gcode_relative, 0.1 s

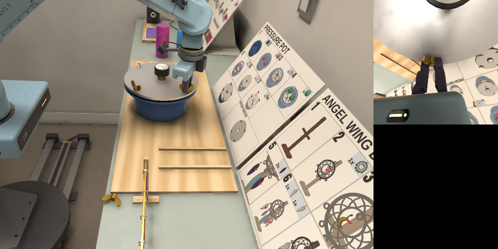R 660 -11 135, 0 0 -100, 42 91 0, 13. Base. Camera 565 -737 549, 11 79 -60, 99 -8 8

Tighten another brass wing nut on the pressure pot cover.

G91 G1 X0.4 Y-0.2 Z0.0 A0.0 B0.0 C-4.1 S0.0
